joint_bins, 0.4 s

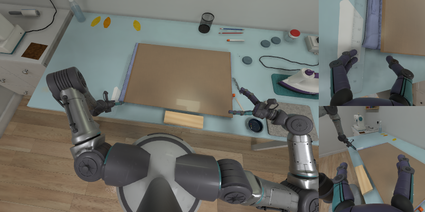R joints 143 111 52 121 -39 -58 30, 277 -239 293, 43 87 -23, 90 -44 5, 83, tips 0 -50 96, 8 49 97, -8 49 97. L joints 113 29 -16 113 117 -42 -57, 315 277 27, 52 -31 -79, -3 -94 34, 50, tips 0 31 96, 8 -30 97, -8 -30 97. Torso joints 305. Camera 36 7 759, 37 5 -93, 14 -99 0

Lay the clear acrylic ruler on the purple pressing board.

128 128 128 128 128 128 128 255 128 128 128 128 128 128 128 128 128 137 127 125 131 124 132 133 161 128 128 128 128 128 128 128 127 128 128
